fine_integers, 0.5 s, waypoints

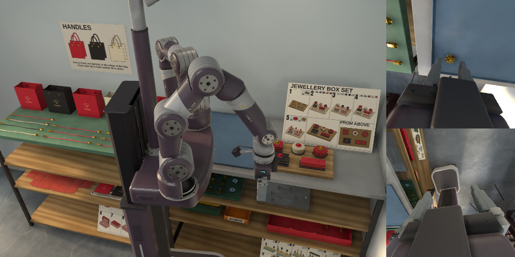R 329 -118 251, 0 0 -100, 0 -100 0, 94. L -60 357 48, 0 0 -100, 99 -15 0, 42. Base. Camera 283 -1033 1122, -15 81 -57, 99 15 -6
32902,-11764,25107,31403,2,-19,9400,-6023,35666,4847,23833,20453,28,4187,0,0,0

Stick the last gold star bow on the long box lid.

32824,-11749,25133,31401,1,6,9400,-5905,35701,2073,23839,20463,20,4187,-6,0,0
